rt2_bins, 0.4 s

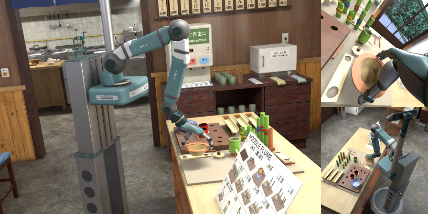R 422 54 96, 4 0 -100, 99 11 4, 96, tips 14 -24 116, 22 116 119, 4 115 121. Base. Camera 880 -1406 736, -38 88 -27, 92 37 -8

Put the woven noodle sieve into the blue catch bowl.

0 106 173 140 129 128 163 0 128 128 128 128 128 128 128 128 128 128 128 128
